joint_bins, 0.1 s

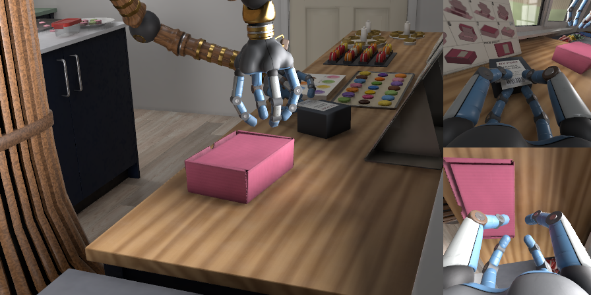R joints 21 91 -108 87 87 -71 120, 737 -24 981, 7 -1 -100, 60 -79 5, 54, tips 0 -37 179, 37 0 178, 0 36 178, -37 0 179. L joints 96 45 -100 76 137 -50 35, 677 464 878, 73 -66 -18, -34 -58 74, 35, tips 0 28 179, 27 0 179, 0 -27 179, -27 0 179. Torso joints 420. Base. Camera 1202 -1338 1411, -38 86 -34, 92 39 -5

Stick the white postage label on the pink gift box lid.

128 128 128 128 128 128 128 70 128 128 128 128 128 128 128 128 128 128 128 128 128 128 128 128 128 128 128 33 128 128 128 128 128 128 128 128 128 128 128 128 128 128 128 128
